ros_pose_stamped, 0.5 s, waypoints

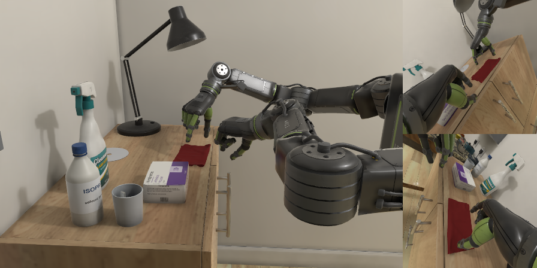R 565 -339 59, 11 8 -99, 52 84 13, 56, tips 15 -2 125, 15 95 126, 6 43 74, -10 40 66, -21 39 59. L 470 -158 80, 30 -32 -90, -72 55 -43, 10, tips 15 -29 124, 15 -64 126, 7 -44 74, -10 -40 66, -22 -39 60. Camera 484 678 405, 6 -95 -32, -100 -7 0
right_pose: {position: {x: 0.5654, y: -0.3388, z: 0.0589}, orientation: {x: 0.275, y: 0.959, z: 0.056, w: 0.041}}
right_gripper: {position: 0.0560}
right_thumb: {thumb_x: 0.0151, thumb_y: -0.0019, thumb_z: 0.1247}
right_index: {index_x: 0.0151, index_y: 0.0949, index_z: 0.1257}
right_middle: {middle_x: 0.0065, middle_y: 0.0433, middle_z: 0.0744}
right_ring: {ring_x: -0.0097, ring_y: 0.0400, ring_z: 0.0658}
right_little: {little_x: -0.0211, little_y: 0.0392, little_z: 0.0595}
left_pose: {position: {x: 0.4699, y: -0.1581, z: 0.0799}, orientation: {x: -0.426, y: 0.876, z: -0.214, w: 0.067}}
left_gripper: {position: 0.0102}
left_thumb: {thumb_x: 0.0152, thumb_y: -0.0290, thumb_z: 0.1240}
left_index: {index_x: 0.0152, index_y: -0.0644, index_z: 0.1256}
left_middle: {middle_x: 0.0067, middle_y: -0.0438, middle_z: 0.0740}
left_ring: {ring_x: -0.0101, ring_y: -0.0404, ring_z: 0.0663}
left_little: {little_x: -0.0216, little_y: -0.0391, little_z: 0.0596}

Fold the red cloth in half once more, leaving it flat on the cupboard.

right_pose: {position: {x: 0.5775, y: -0.3200, z: 0.0499}, orientation: {x: 0.104, y: 0.993, z: 0.013, w: 0.061}}
right_thumb: {thumb_x: 0.0152, thumb_y: -0.0019, thumb_z: 0.1248}
right_index: {index_x: 0.0151, index_y: 0.0948, index_z: 0.1258}
right_middle: {middle_x: 0.0065, middle_y: 0.0439, middle_z: 0.0736}
right_ring: {ring_x: -0.0098, ring_y: 0.0401, ring_z: 0.0654}
right_little: {little_x: -0.0217, little_y: 0.0393, little_z: 0.0590}
left_pose: {position: {x: 0.4521, y: -0.1285, z: 0.0885}, orientation: {x: -0.355, y: 0.917, z: -0.173, w: 0.058}}
left_thumb: {thumb_x: 0.0152, thumb_y: -0.0291, thumb_z: 0.1249}
left_index: {index_x: 0.0151, index_y: -0.0645, index_z: 0.1256}
left_middle: {middle_x: 0.0066, middle_y: -0.0438, middle_z: 0.0740}
left_ring: {ring_x: -0.0101, ring_y: -0.0405, ring_z: 0.0664}
left_little: {little_x: -0.0215, little_y: -0.0392, little_z: 0.0601}
